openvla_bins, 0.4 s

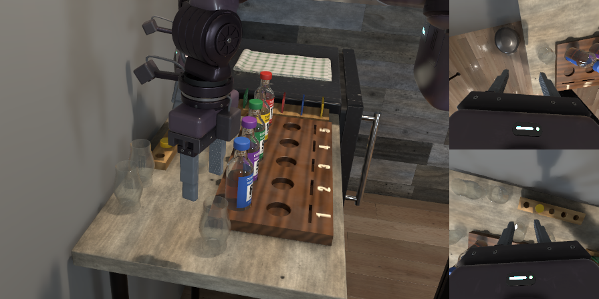R -101 -101 989, -26 86 44, -12 -48 87, 42. L -30 41 658, -4 87 49, 45 -42 79, 66. Base. Camera 1414, 4 -87 -49

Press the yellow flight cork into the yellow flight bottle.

106 143 175 128 150 142 97 128 128 128 128 128 128 152 128 128 128
